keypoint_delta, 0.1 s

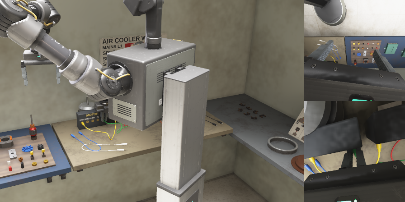R -267 916 1865, -10 98 18, 89 0 45, 11. L -416 464 1268, 0 100 0, -97 0 -22, 110. Base. Camera 969, 1 39 92, 100 -2 0

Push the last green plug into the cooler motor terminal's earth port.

R501499498488500494513500507 L501500499500499500500500500
